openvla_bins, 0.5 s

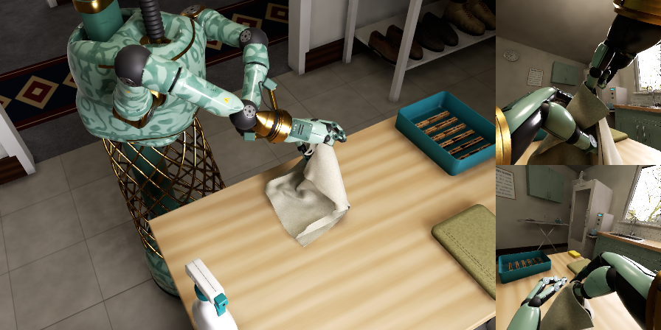R 166 -56 916, 51 16 84, 81 23 -54, 0, tips 10 34 105, 15 42 105, 5 38 53. L 169 -30 956, 61 75 -25, -71 66 24, 74, tips 13 3 105, 19 -82 106, 5 -85 106. Camera 1626, -6 -68 -73

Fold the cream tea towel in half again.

128 128 128 128 128 128 0 128 128 128 128 128 128 128 128 128 123 114 119 128 128 128 217 128 126 127 128 130 127 128 133 127
